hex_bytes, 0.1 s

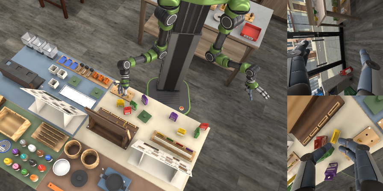R -37 1638 927, -17 95 -26, -41 17 89, 16, tips 0 -17 146, 12 16 147, -12 16 147. L 975 1542 880, 55 50 -67, -31 87 38, 126, tips 0 75 145, 12 -74 147, -12 -74 147. Base. Camera 2602, 7 87 49, 100 -8 0

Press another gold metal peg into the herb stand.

7D28D78517B372E84BDEE800800800800800800800800800800800800800800800000800800800800800800800800800800800800
